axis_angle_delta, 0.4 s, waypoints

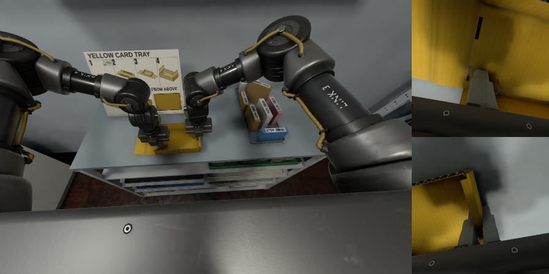R 467 9 18, 0 0 -100, 2 -100 0, 9. L 430 187 21, 0 0 -100, 2 -100 0, 0. Base. Head -3 58. Camera 117 -3 581, 53 -3 -85, -5 -100 0

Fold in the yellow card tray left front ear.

right position: -0.1 -0.1 -0.8; rotation: -0.48 0.73 0.49 0.2; gripper: 0.0
left position: -1.2 -1.3 -0.1; rotation: -0.74 0.65 0.18 0.1
base: 0.0 0.0 0.0
